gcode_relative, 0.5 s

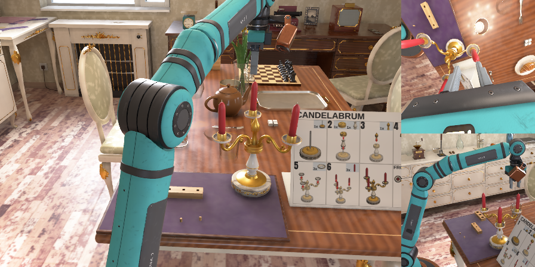R 534 -547 386, 0 0 -100, 87 -50 0, 36. Camera -440 -2 730, 83 -31 -46, -35 -94 0

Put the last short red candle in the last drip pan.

G91 G1 X-22.8 Y26.8 Z0.2
